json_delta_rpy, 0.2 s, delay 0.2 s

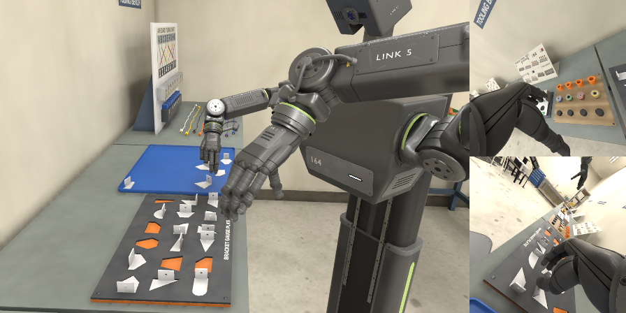R 196 -426 125, 10 10 -99, 57 81 14, 20, tips 13 23 104, 20 56 106, 6 56 105, -8 34 55, -18 32 50. L 459 116 324, 0 0 -100, -100 0 0, 81, tips 13 10 103, 18 -89 104, 3 -90 105, -11 -90 102, -24 -88 86. Base. Camera 756 485 571, -54 -77 -35, -82 56 4

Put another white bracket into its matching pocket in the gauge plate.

{"right": {"position": {"x": -4.8, "y": -24.2, "z": 1.3}, "rotation": {"roll": -2.6, "pitch": 5.1, "yaw": -6.3}}}
